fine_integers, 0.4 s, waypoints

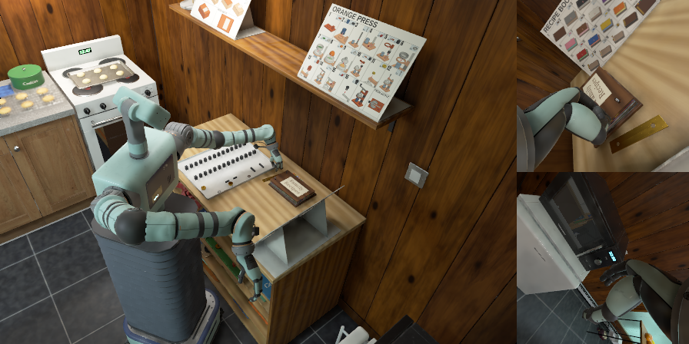R 533 -297 398, -16 -25 -95, 82 -57 1, 55, tips 13 6 105, 18 73 105, 4 74 106. L 354 625 70, 0 0 -100, -86 52 0, 0, tips 22 -41 70, 14 -44 106, 5 -37 67. Base. Camera 742 -889 1391, -23 72 -65, 94 33 3
53264,-29650,39834,26293,13771,-3932,5474,1293,596,10454,1757,7310,10549,379,7351,10562,35442,62518,7009,-15458,27348,-33,0,2190,-4110,6988,1408,-4444,10570,519,-3726,6716,0,0,0

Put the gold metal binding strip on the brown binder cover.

53270,-29656,39826,26303,13777,-3925,5492,1290,580,10452,1755,7327,10548,381,7366,10565,34669,62175,6607,-15459,27347,-31,0,1727,-3739,6708,1408,-4044,10470,519,-3626,6216,12,-11,-2
